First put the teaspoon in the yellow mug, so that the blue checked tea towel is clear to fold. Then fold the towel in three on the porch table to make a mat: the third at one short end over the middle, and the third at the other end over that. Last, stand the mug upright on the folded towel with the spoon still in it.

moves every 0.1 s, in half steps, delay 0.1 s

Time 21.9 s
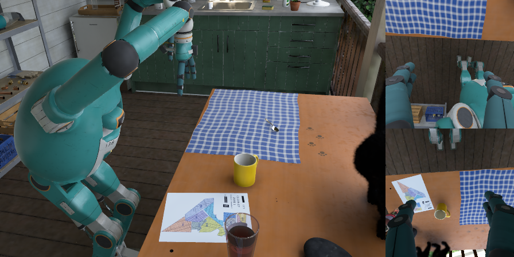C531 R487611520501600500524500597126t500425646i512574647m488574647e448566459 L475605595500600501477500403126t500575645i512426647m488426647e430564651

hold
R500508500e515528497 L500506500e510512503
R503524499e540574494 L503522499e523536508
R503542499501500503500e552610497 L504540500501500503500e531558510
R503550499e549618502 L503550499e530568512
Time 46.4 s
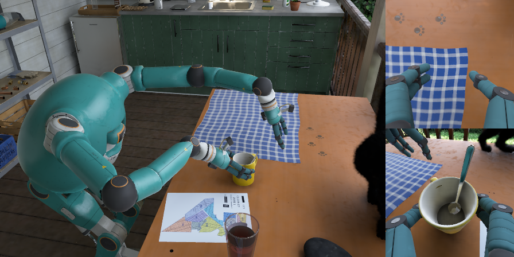C531 R535678490582553521524500403069t500455645i512540646m488542646e443643419 L578676530538592494475504403074t500546645i512455646m488454646e497627580

R484444496e492460489
R486450497t500526495i500480496m500472495e493466492
R489466499
R496482498
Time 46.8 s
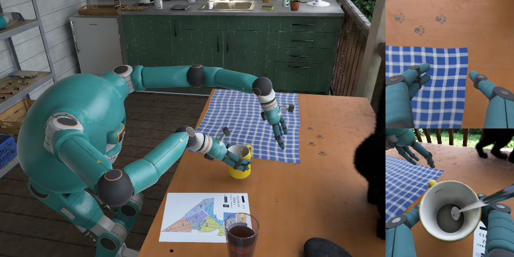C531 R533668489582553521524501403063t500459645i512537646m488542646e441636417 L578676530538592494475504403074t500546645i512455646m488454646e497627580

hold
R500498500
hold
R501498498
R505498491500502500500
R509498480499504502500
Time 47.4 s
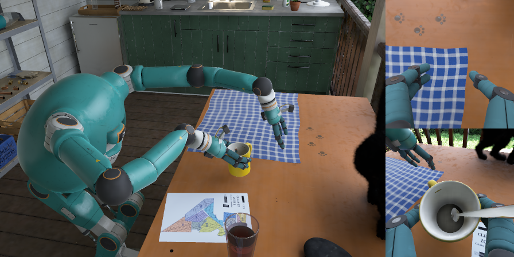C531 R533667489582553521524501403063t500459645i512537646m488542646e441636417 L578676530538592494475504403074t500546645i512455646m488454646e497627580

R519498465498508504500
R529496452498512504500
R535498440498514504500
R539498428498516504500e498488499
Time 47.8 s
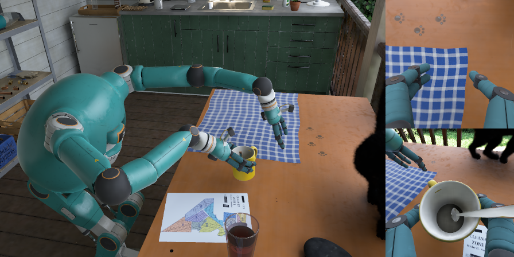C531 R538667480582555515518500402063t500459645i512537646m488542646e440635416 L578676530538592494475504403074t500546645i512455646m488454646e497627580

R541498425498518504500e500486500
R543498426498518504500e504490502
R543504426499518506500e510496508
R543504426497518505500e512498511
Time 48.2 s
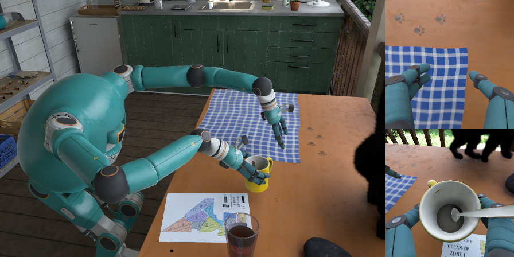C531 R547668463582558503505499400063t500459645i512537646m488542646e441633416 L578676530538592494475504403074t500546645i512455646m488454646e497627580

R542504427498518504500e514498512
R542510427498518504500e516502513
R540514431497516505500e518504517
R535512440498514504500e518504517
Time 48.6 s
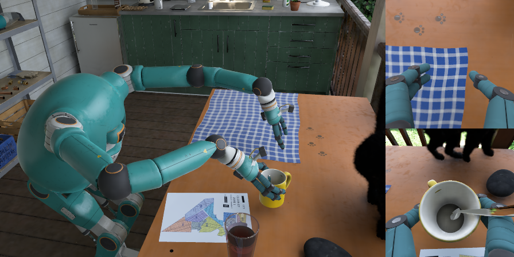C531 R557670447579561491491497400063t500459645i512537646m488542646e444633420 L578676530538592494475504403074t500546645i512455646m488454646e497627580

R525516454499512502500
R518522467499508502500
R511524481499504502500
R502528492
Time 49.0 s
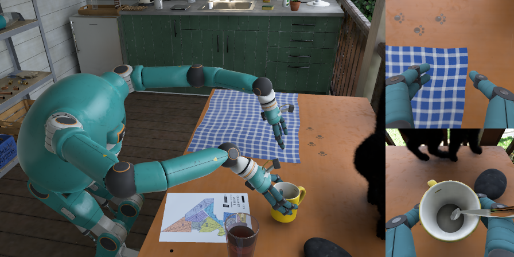C531 R562674437577562485484496401063t500459645i512537646m488542646e447636422 L578676530538592494475504403074t500546645i512455646m488454646e497627580

R500526500500502500500
R499520502
R499514502
R500508500
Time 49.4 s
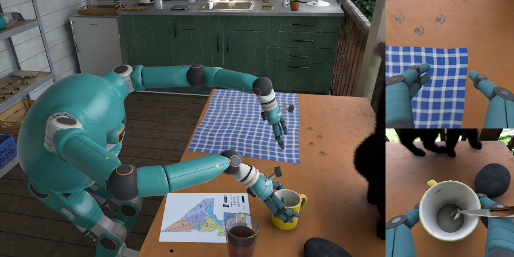C531 R562679437577562484483496402063t500459645i512536646m488542646e447638422 L578676530538592494475504403074t500546645i512455646m488454646e497627580

R500506500
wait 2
R500508500t500513499i500490499m500486499
Rt500501500i500499500m500500501
Rt500498500i500501500m500501500
Rt500497500i500502500m500502500
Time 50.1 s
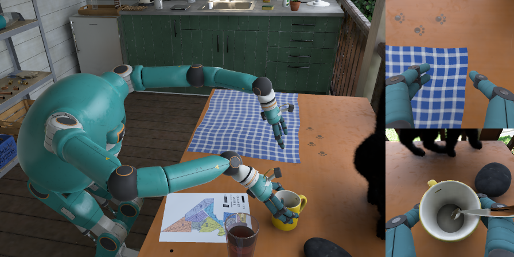C531 R562680437577562484483496402067t500457645i512538646m488544647e447638423 L578676530538592494475504403074t500546645i512455646m488454646e497627580

Rt500497500i500503500m500503500
Rt500493500i500511500m500507500
Rt500485501i500519500m500515500
Rm500512500
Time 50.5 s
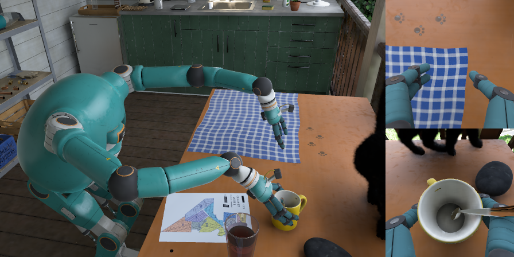C531 R562681437577562484483496402077t500452645i512544647m488548647e447639423 L578676530538592494475504403074t500546645i512455646m488454646e497627580

Rm500507499
hold
hold
hold
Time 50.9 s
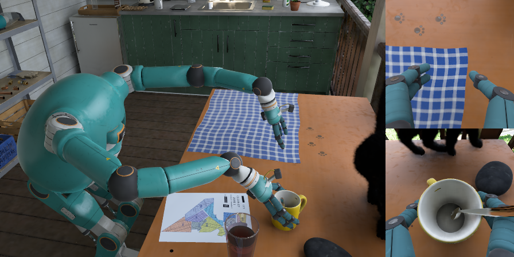C531 R562681437577562484483496402100t500441646i512558647m488558646e447639423 L578676530538592494475504403074t500546645i512455646m488454646e497627580

hold
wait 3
R487496502
R473492503i500501500m500501500
R453488506e469484469
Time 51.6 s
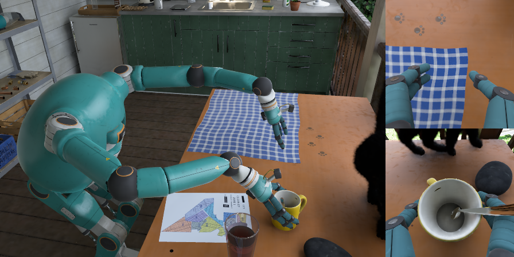C531 R560680437576562484483496402100t500441646i512558647m488558646e445638421 L578676530538592494475504403074t500546645i512455646m488454646e497627580

R437482511
R430474516
R428470520t500501500i500499500m500498500
R432466529497498501500m500499500
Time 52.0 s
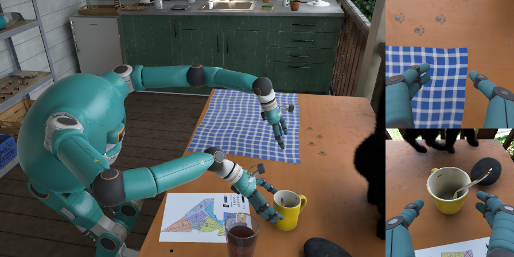C531 R547675440577562484483496402101t500441646i512558647m488558646e436634413 L578676530538592494475504403074t500546645i512455646m488454646e497627580

R439466537494494503500e476470485
R448472549486486508500t500505501i500496501m500496501
R457480558477476513500t500502500i500497500m500498500 L499502502
R468488567468466517500t500507501i500494501m500493501 L499504502
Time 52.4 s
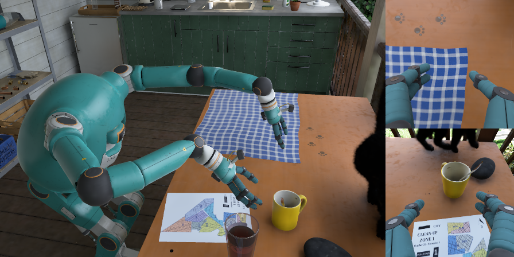C531 R534669449576564485491488401096t500443646i512556647m488556647e433629411 L578676530538592494475504403074t500546645i512455646m488454646e497627580

R474492572459458521500t500500499i500498500m500498500 L501502503
R476496573455452523500t500504500i500496500m500495500 L499502502502500501500
R477498574456450522500t500512500i500490500m500490500e537472532 L499502502
R476500576457450520500t500501500i500499500m500499500e537470532 L499502502
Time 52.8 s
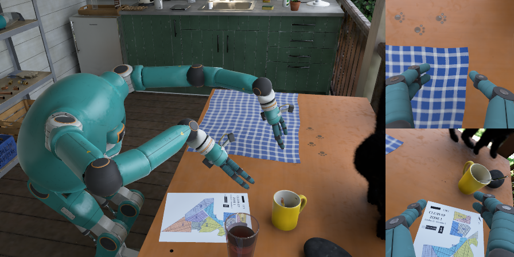C531 R528668465570571488526460412088t500447646i512552647m488551647e440624416 L578677531538592495475505403074t500546645i512455646m488454646e497627580

R477500574459448521500t500507500i500494500m500494500 L501502503499500502500
R477498574459446521500t500494499i500504500m500505500 L501502503
R476502573462446520500t500496499i500502499m500502499
R476504573463446518500t500496499 L499502502
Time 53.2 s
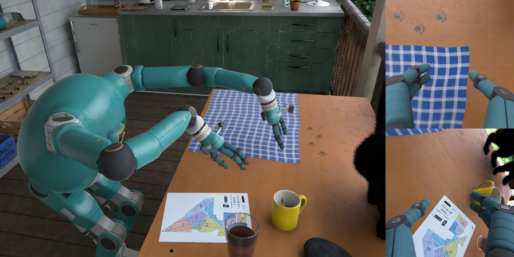C531 R523668481563577491562444445081t500451646i512549647m488548647e448619425 L578677531537593495475504403074t500546645i512455646m488454646e498627580

R477504574463444518500t500501500i500500499e535476549 L499502502
R477504574465442517500i500499500e532476550 L499504502
R477504574468442517500t500503500m500498500e529478548 L499504502502500501500
R477508574468442517500t500501500i500498501 L499502502
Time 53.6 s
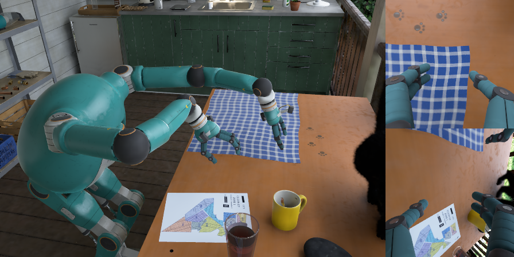C531 R518669498555583494583445493083t500450646i512550646m488550646e455614435 L578678532537593495475505403074t500546645i512455646m488454646e498628581

R477508574469440515500t500502500i500498500m500497501 L499502502
R476512573471438516500t500505500i500495500m500495501 L500504504499502502500
R477512574473438515500t500502500i500498500m500498500
R477514574474438513500t500504500i500496500m500495500 L499502502
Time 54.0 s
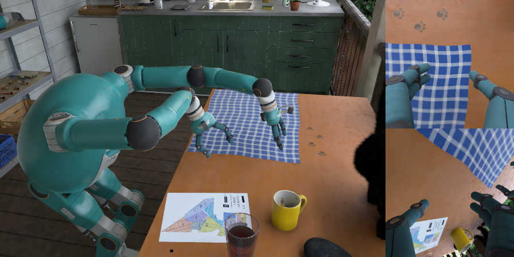C531 R513671514547588498581459542076t500453646i512546647m488546647e461612447 L578678532536593495474505403074t500546645i512455646m488454646e498628581

R477514574476436514500t500511499i500491499m500490499e520492559
R477514574477436513500t500501500i500498500m500498500 L499504502
R477514574478434511500t500497500i500502500m500503500 L499504502502500501500
R476516573480434512500
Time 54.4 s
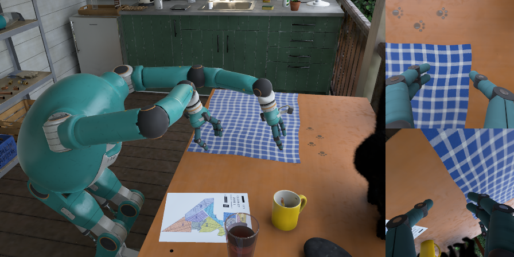C531 R508674530538593501553477582065t500458645i512541646m488540646e465612461 L578679533536593495474505403074t500546645i512455646m488454646e498628581

R476516573483434511500 L500502500
R478516570485436510500 L499502502
R481516565486442508500e507506554 L499502502
R485514549490456506500 L499502502
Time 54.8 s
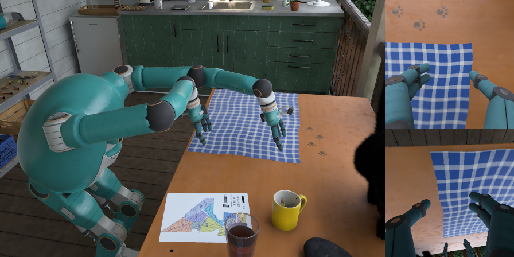C531 R503678546528596505510492599074t500454645i512545646m488545646e468614473 L577679533536593495474505404074t500546645i512455646m488454646e498628581

R489508533494470503500
R496504516
R500502504500496500500
hold
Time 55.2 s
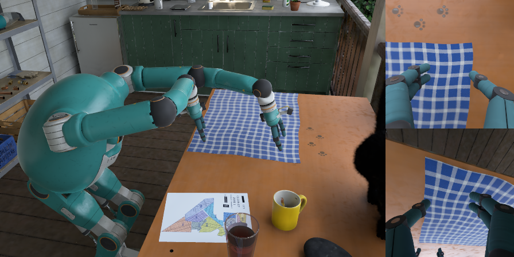C531 R501680552525597506491496600074t500454645i512545646m488545646e468615477 L577679533536593495474505404074t500546645i512455646m488454646e498628582

hold
R501510498 L500512500
R502524496 L498524499
R505536496 L499536497
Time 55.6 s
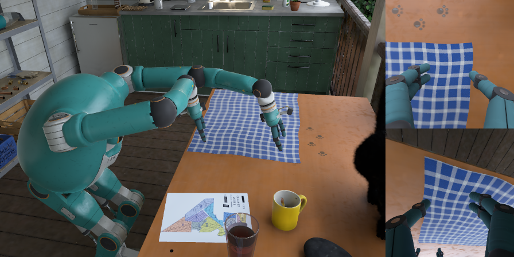C531 R501681552525597506491496600074t500454645i512545646m488545646e469617477 L577681533535593495474505404074t500546645i512455646m488454646e498630582

R505540496 L499540497
R502538496 L499538497
R501532498 L499532497
R500524500 L500524500
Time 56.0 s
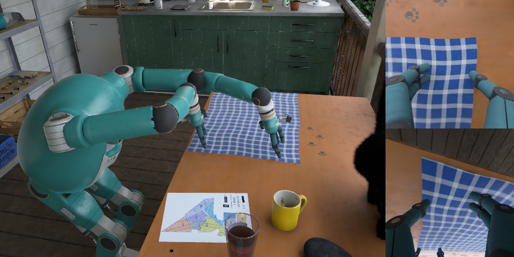C531 R502689551525597506491496600074t500454645i512545646m488545646e469621477 L577689532536593495474505404074t500546645i512455646m488454646e498634582

R500516500 L500516500
R500512500 L500516500499500502500
Lm500501501
hold
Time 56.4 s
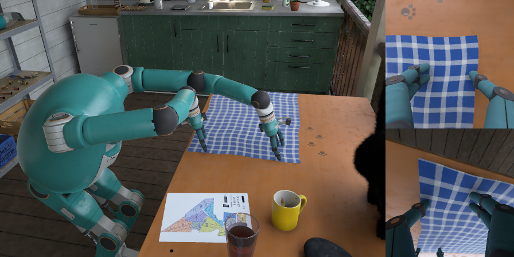C531 R502691551526596506491496600074t500453645i512544646m488545646e470622477 L577690532536593495474505404074t500546645i512455646m488454646e498634581

Ri500501501 Lt500501500
Rt500501500i500499500 Lt500498500i500502500m500504501
R502512501501500503500t500510500i500493500m500493500 L501514503502500501500t500491500i500507500m500508501
R502510501504500502500t500520498i500485499m500485499 L501512503504500502500t500480498i500515499m500516500
R502510501504500502500t500532494i500476497m500477497 L502512505t500468494i500523497m500525497
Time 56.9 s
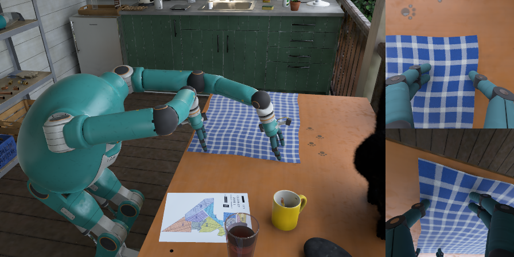C531 R502691551525596506491496600066t500456645i512540646m488539646e470622476 L577690532536593497474506404064t500541645i512461646m488457647e498634581

R502510505t500536491i500473495m500475495 L503514506502500501500t500466490i500525495m500529495
R502510505504500502500t500525493i500479496m500480496 L501512503t500477493i500520496m500526495
R502506501t500511498i500486498m500489498 L498510499t500518505i500489503m500497502
Rt500497503i500498501m500500501 L500508500499500502500t500526508i500482504m500485504
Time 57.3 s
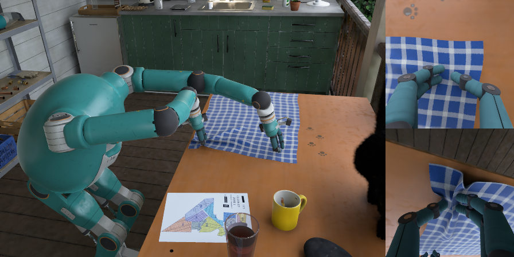C531 R502692552524597508491494599007t500491638i512515642m488514642e470623476 L577691533536593498474508404013t500512639i512483643m488481642e498634581

R502504501t500487506i500507503m500508503 L501508503502500501500t500517506i500490503m500487505
R501504503t500477507i500518505m500518505 Lt500510502i500495500m500484504
R503504504502500501500t500486505i500513505m500510503 L501512503t500505502i500501500m500491503
Rt500484504i500516504m500508502 L502512505t500506502m500491503
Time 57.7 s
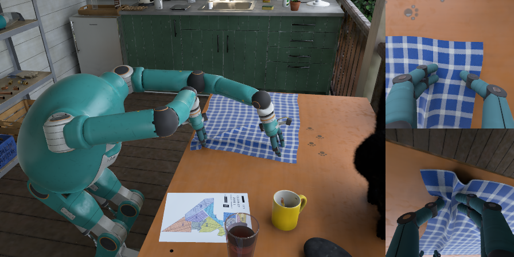C531 R502691553525597509491493599027t500479643i512521644m488525646e470623477 L577690533536593498474508404042t500529645i512470646m488470646e498634580

R504510500i500509502m500501500 L503514506502500501500t500501501i500503500m500499501
R504510500502500501500t500488503i500508502e500500500 L503514506504500502500t500491498i500507499m500508498
Rt500495502i500500501m500497500 Lt500480494i500514497m500517496
R505512498t500506499i500492498m500493498 L503514506t500469488i500521493m500525492
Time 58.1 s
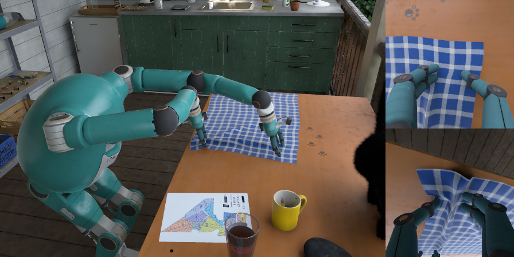C531 R502691554524597510491492599039t500474644i512532647m488528647e470623477 L578690534536593499474509404031t500523644i512476645m488474646e498634580

R504512500502500501500t500518495i500482495m500485496 L502512505504500502500t500472488i500522493m500524492
Rt500528488i500474491m500478492 Lt500484493m500519494
R504508502504500502500t500527488i500477493m500480493 L500504500502500501500t500517510i500489506m500489506
R502504501t500518492i500482495m500484495 L500502500503500499500t500522511i500486507
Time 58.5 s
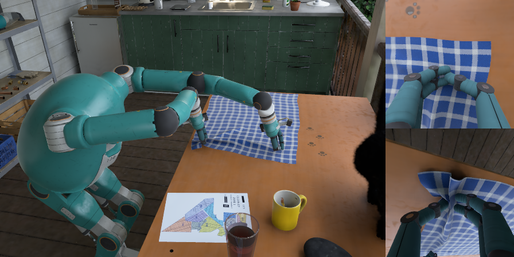C531 R502692554524597511491491599001t500494637i512513642m488511642e470623477 L578692535535594501474511404000t500500635i512493640m488493639e497634579

R501502503502500501500t500508498i500490498m500490498 L501504503t500517509i500490505m500484508
R501504503504500502500t500507499i500492498m500491498 L502508505504500502500m500486507
R503504504t500510497i500490497m500489496 L503510506505500503500t500502502i500503500m500495504
R504504502503500504500 Lt500492498i500508498m500504500
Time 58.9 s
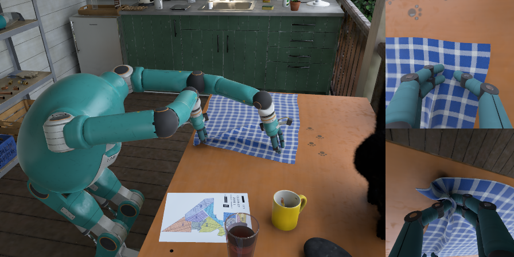C531 R502692554523597513492489599000t500496639i512511643m488510643e470624476 L578690535535594503474513404016t500516644i512482646m488484646e497633577

R503506504t500513494i500486495m500486494 L503514506504500502500t500481492i500517494m500514495
R503506504502500501500t500515492i500483493m500483493 L503514506504498502500t500472484i500523489m500522489
R503506504t500516491 L500510500t500478487i500519491m500520491
R501506503t500517491i500483493m500482492 Lt500486492i500514494m500515494
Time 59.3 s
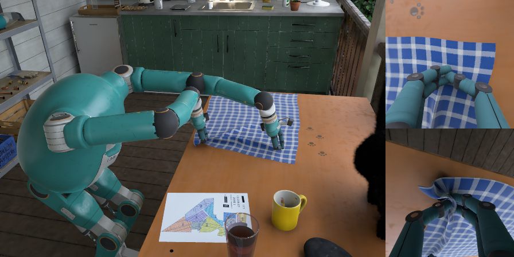C531 R503691555522597514492487599000t500496640i512511644m488510644e470625476 L578691536534594506474515405000t500499637i512496641m488495641e497634575

R503504504m500482492 L502504501t500490496i500511496m500511497
R502504505i500482492 L501504503t500512508i500493505m500493505
Rt500518490m500481491 L503506504t500509508i500496505m500495505
R503504504 Lt500507506i500498503m500497504
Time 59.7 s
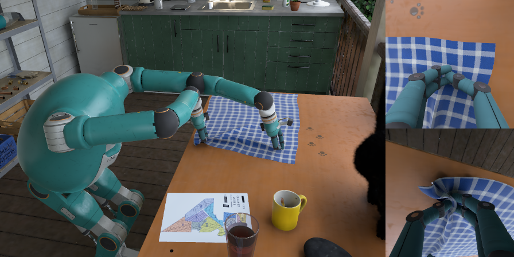C531 R503691555522597514492487599000t500496640i512511644m488510645e470625477 L578691536534594506474515405000t500504642i512493645m488496643e497634576

R503504504 L503506506t500501503i500502501
R502504505 L503508506t500498501i500505500m500498503
Ri500481491 Lt500497501i500505500m500499503
L503510506t500496501i500505500m500500503
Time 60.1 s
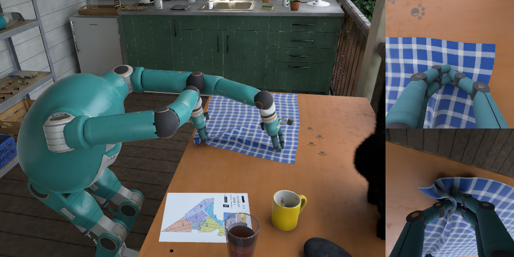C531 R503691556522597514492487599000t500496640i512511645m488510645e470625477 L578690537534594505474515405000t500505645i512495647m488497644e497633576

Rm500480491 Lt500496500i500505499m500501502
Lm500502501
Lt500490495i500508496m500503499
L504512505t500479488i500517491m500512494
L503508504t500470480i500524486m500519489
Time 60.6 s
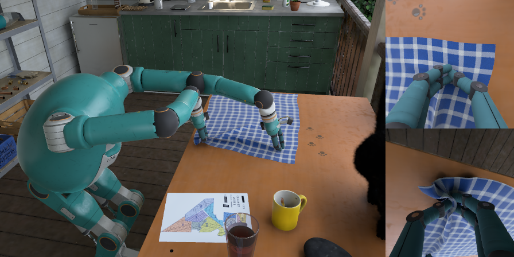C531 R503691556522597514492487599000t500496640i512511645m488510645e470625477 L578690537534594506474515405000t500504646i512497647m488499645e497633576

L502502501t500470479i500525486m500519489
L502492501t500480486i500516490m500513493
R502504501 L503480499t500496497i500503498m500502499
L502474501t500517502i500484501m500486502
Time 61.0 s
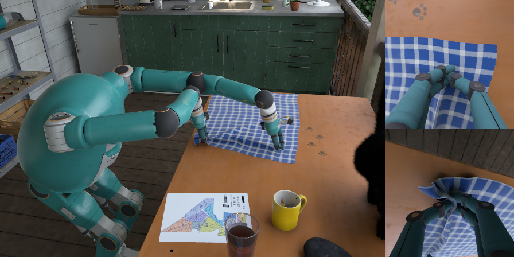C531 R503691556522597514492487599000t500496640i512511645m488510645e470625477 L579689538534594506474515405000t500498643i512502645m488501644e497632576

L498476499t500509503i500491502m500493503
R499504502t500519489 L498480499t500516503i500485502m500486503
R496502503 L498484499t500512504i500490503m500491503
R494502503 L496492498499500502500t500521503i500481503m500482503
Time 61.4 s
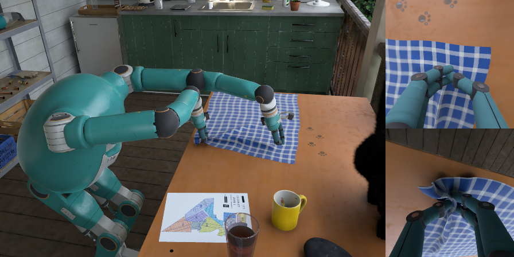C531 R503691556522597514492487599000t500496640i512511645m488510645e470624478 L578684537534594506474515405000t500503642i512497644m488496644e497630577

R492500502i500480491m500480490 L496494498498500504500t500507501i500494501m500494501
R490498501 L496496498498500504500t500509500i500490500m500490500
R492498502 L495496497496500503500t500503500i500496500m500496500
R492496502t500515492i500484492m500483492 L495496497496500503500t500510500i500489500m500489500
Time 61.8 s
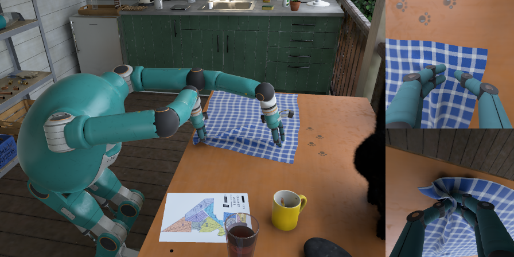C531 R501691557522597514492487599000t500496641i512511645m488510645e470624478 L577683537532595504474513404019t500519645i512483646m488483646e497629577

R492496502t500509496i500488495m500488495 L496498500496500503500t500504500i500496500m500496500
R492496502t500505499i500492497m500492497 L495496497t500509500i500491500m500491500
R492496502 L494496499498500504500t500504500i500496500m500496500
R492496502 L495496497498500504500t500508500i500491500m500491500
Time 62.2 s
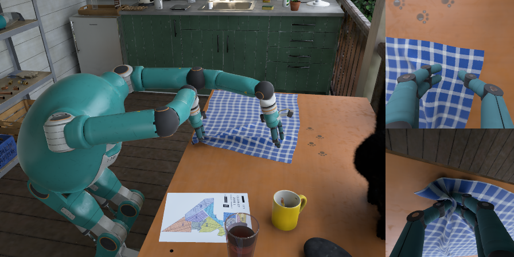C531 R499690557522597514492487599000t500496641i512511646m488511646e470624478 L576682536531595502474511404035t500527645i512475646m488475647e497629578

R493496501t500506498i500491497m500491497 L495496497496500503500t500504500i500496500m500496500
R493496501m500490496 L495496497t500507500i500492500m500492500
R492498502 L496498500498500504500t500504500i500496500m500496500
R492498502t500507497i500490496 L495498497498500504500t500507500i500493500m500493500
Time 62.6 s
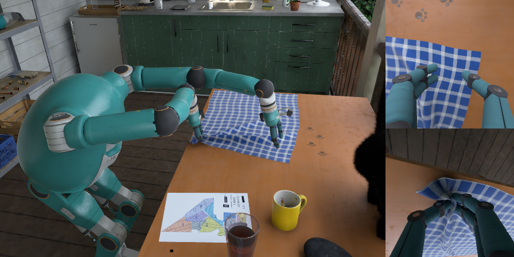C531 R498689558522597514492487599000t500496642i512511646m488510646e470623478 L575681536529596500474508404049t500533645i512468646m488468647e497628579

R493496501m500490496 L495496497496500503500t500504500i500496500m500496500
R493496501 L495494497t500507500i500493500m500493500
R492498502 L496496500496498503500t500504500i500496500m500496500
R492498502 L496496498t500506500i500493500m500493500
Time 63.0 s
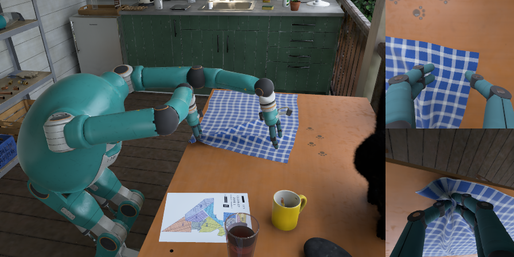C531 R496689558522597514492487599000t500496642i512511646m488510646e470622478 L574680535527596498474506404061t500540645i512461646m488461647e497628580

R493496501 L496496498499500502500i500496500m500496500
R495496502 L496496498499500502500t500504500i500495500m500495500
Lt500503500
Li500498500m500498500
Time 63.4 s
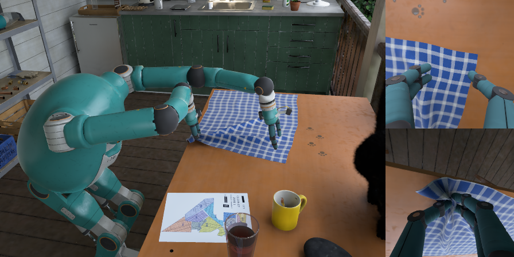C531 R495688558522597514492487599000t500496642i512511646m488510646e470622478 L573679535526597497474504403071t500545645i512456646m488456647e497628580

hold
hold
L500512496500506500500
L499524493500512500500
L500536491500516500500
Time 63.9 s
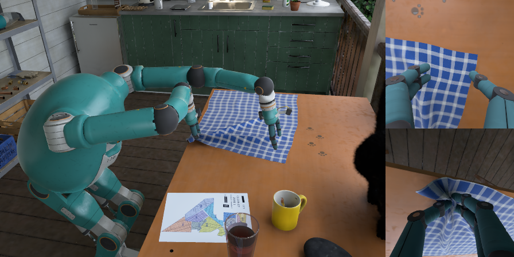C531 R495688558522597514492487599000t500496642i512511646m488510646e470622478 L573681534525597496471504404074t500546645i512455646m488455647e498629580

L500540491500516500500
L501538494500510500500
L500532496
L500526500
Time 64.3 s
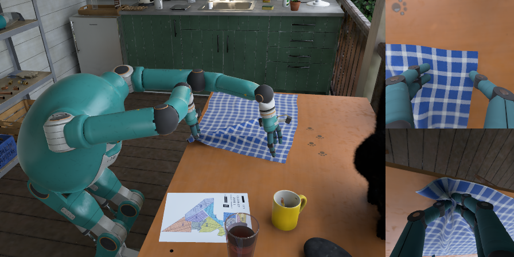C531 R495688558522597514492487599000t500496642i512511646m488510646e470622478 L573689533525597494463504407074t500546645i512455646m488455647e497633579

L500518500
hold
L500514500499500502500
hold
hold
